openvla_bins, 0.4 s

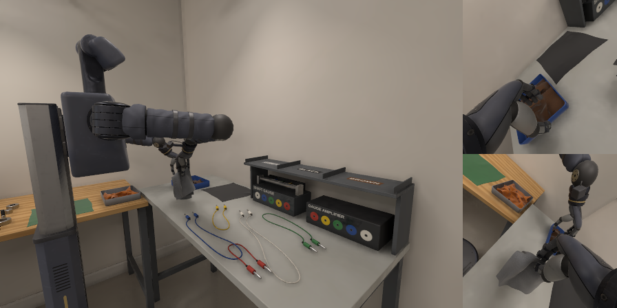R -259 105 1135, 3 99 15, -60 -10 79, 0, tips 16 42 122, 20 56 125, 4 56 125, -13 51 122, -28 53 109. L -326 113 1355, 3 99 15, -89 9 -45, 50, tips 15 -14 125, 21 -79 125, 4 -79 125, -12 -80 122, -28 -82 109. Base. Camera 432, -2 -99 -15

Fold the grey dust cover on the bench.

128 128 128 128 128 128 0 128 128 128 128 128 128 128 128 128 128 128 128 128 128 128 128 128 128 128 128 128 132 128 128 128 128 128 128 128 128 128 128 128 128 128 128 128 128 128 128
